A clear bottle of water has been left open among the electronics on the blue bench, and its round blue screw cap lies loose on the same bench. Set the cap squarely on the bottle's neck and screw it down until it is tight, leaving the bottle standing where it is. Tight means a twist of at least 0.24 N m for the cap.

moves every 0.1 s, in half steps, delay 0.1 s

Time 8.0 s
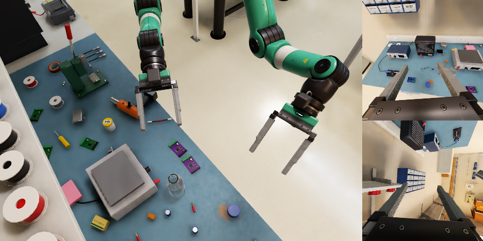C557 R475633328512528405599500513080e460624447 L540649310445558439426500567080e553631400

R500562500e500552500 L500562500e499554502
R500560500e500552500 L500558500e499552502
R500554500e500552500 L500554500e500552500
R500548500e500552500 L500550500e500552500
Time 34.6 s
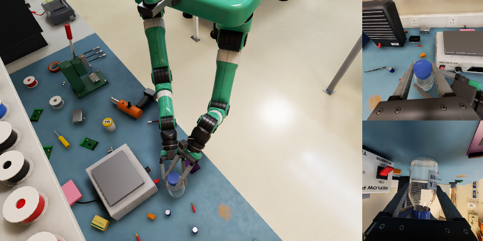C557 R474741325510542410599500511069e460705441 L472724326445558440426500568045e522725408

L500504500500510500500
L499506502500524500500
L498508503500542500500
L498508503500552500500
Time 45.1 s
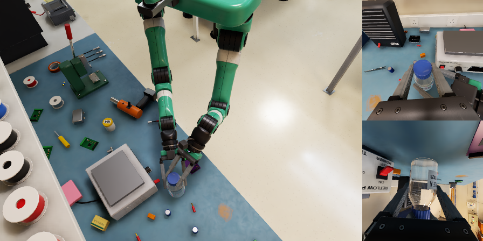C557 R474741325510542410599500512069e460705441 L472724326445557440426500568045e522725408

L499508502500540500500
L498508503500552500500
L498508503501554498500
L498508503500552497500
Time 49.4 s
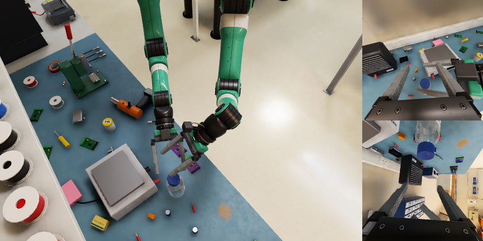C557 R474700325510542410599500511080e460666441 L471684326424558470463500593072e527678396

R500496500
hold
hold
hold
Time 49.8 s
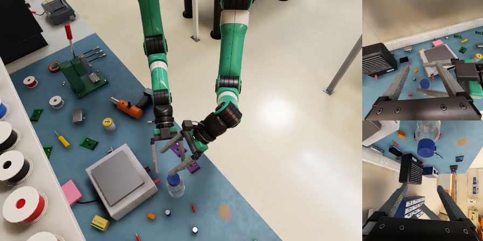C557 R474698325510542410599500511080e460663441 L471683326424558470463500593072e527676397

hold
hold
hold
hold
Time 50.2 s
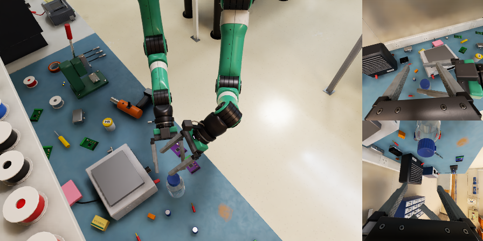C557 R474698325510542410599500511080e460663441 L471683326424558470463500593072e527676397

hold
hold
hold
hold
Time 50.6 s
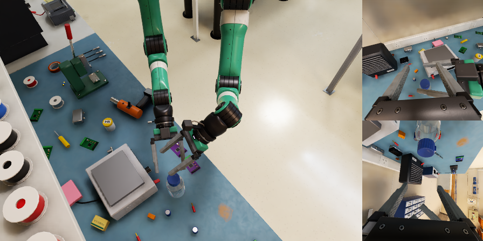C557 R474698325510542410599500511080e460663441 L471683326424558470463500593072e527676397

done
